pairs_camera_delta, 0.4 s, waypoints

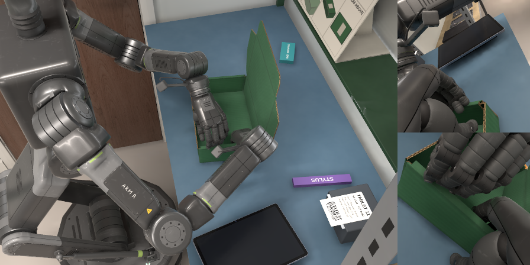R 121 73 1231, 4 62 78, -20 -76 62, 31, tips 14 26 124, 21 71 126, 4 72 125, -13 70 122, -28 71 109. L 21 25 1194, 3 77 64, -45 -56 70, 19, tips 15 -27 124, 17 -65 125, 4 -58 122, -12 -66 121, -27 -69 109. Base. Camera 1036, -4 -62 -78

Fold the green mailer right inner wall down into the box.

R: position x=-1 y=+1 z=-1 rotation rx=+0.2 ry=+0.2 rz=+0.2 grip=-3 thumb thumb_x=+0 thumb_y=+0 thumb_z=+0 index index_x=+0 index_y=-2 index_z=+0 middle middle_x=+0 middle_y=-3 middle_z=+0 ring ring_x=+0 ring_y=-1 ring_z=+0 little little_x=+1 little_y=-1 little_z=+0 | L: position x=+0 y=-7 z=-12 rotation rx=+0.2 ry=+0.0 rz=+0.0 grip=+3 thumb thumb_x=+0 thumb_y=+0 thumb_z=+0 index index_x=+3 index_y=+26 index_z=-11 middle middle_x=+0 middle_y=-32 middle_z=+8 ring ring_x=+0 ring_y=-1 ring_z=+0 little little_x=+0 little_y=+0 little_z=+0 | base forward=+0 left=+0 turn_left=-0.1
